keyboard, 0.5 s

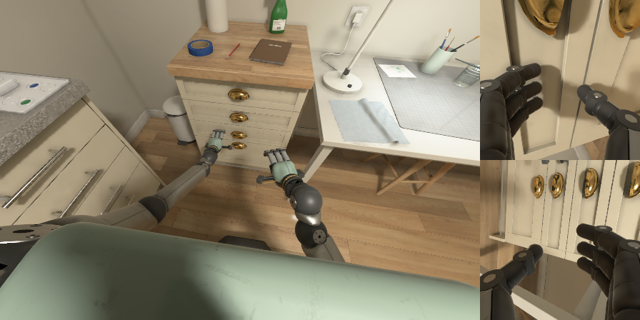R 123 511 340, -19 50 85, -10 -87 49, 40, tips 0 -30 145, 23 28 146, 0 28 147, -23 28 147. L -120 729 661, 15 34 93, -6 94 -34, 41, tips 0 30 144, 23 -30 147, 0 -29 147, -23 -28 147. Base. Head 8 56. Camera 1202, 0 83 56, 100 0 0

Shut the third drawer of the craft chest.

L> d1 w4 x1 index 0 2 0
